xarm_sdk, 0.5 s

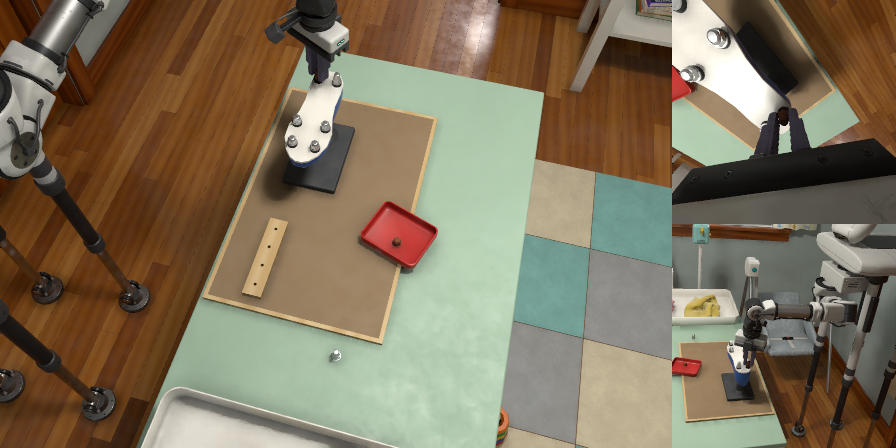R 714 292 184, 0 0 -100, -81 58 0, 15. Camera 865 -550 1051, -7 51 -86, 99 14 0
arm.set_servo_cartesian([714.4, 292.4, 184.1, -180.0, -0.1, -125.6])
arm.set_gripper_position(114)

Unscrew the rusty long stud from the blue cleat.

arm.set_servo_cartesian([714.6, 293.8, 184.2, -180.0, -0.2, -61.3])
arm.set_gripper_position(1)
